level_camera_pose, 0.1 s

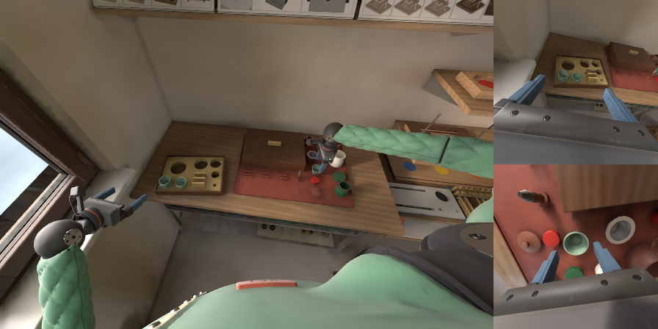R 365 781 608, 0 100 0, 2 0 100, 66. L -397 579 320, 19 50 84, 98 0 -22, 110. Base. Head -13 52. Camera 866, 0 79 61, 100 0 0
R591695402500600500502500600066 L401645330519550584598500478110 B500500500 E500500

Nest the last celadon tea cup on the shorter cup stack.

R591699402500600500502500600066 E501500
